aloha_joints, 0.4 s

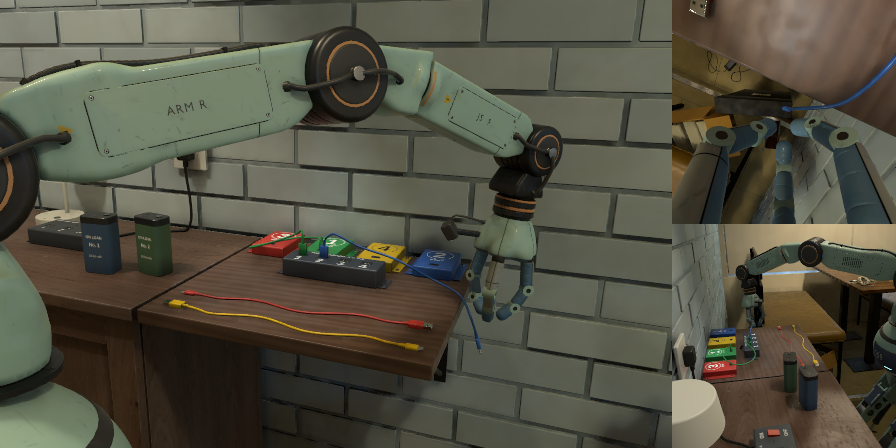R joints 44 66 40 9 76 -34, 448 -456 800, -8 13 -99, 97 -23 -11, 19, tips 0 -18 147, 15 8 146, -15 9 146. Torso joints 229. Base. Camera -418 -411 1159, 94 22 -26, 23 -97 1
[0.773, 1.144, 0.702, 0.155, 1.327, -0.587, 0.13, 0.000, -0.018, 0.147, 0.015, 0.008, 0.146, -0.015, 0.009, 0.146, 0.229, 0.000, 0.000, 0.000]

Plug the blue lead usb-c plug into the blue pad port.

[0.783, 1.175, 0.632, 0.173, 1.374, -0.902, 0.13, 0.000, -0.017, 0.146, 0.015, 0.008, 0.146, -0.015, 0.009, 0.146, 0.229, 0.000, 0.000, 0.000]
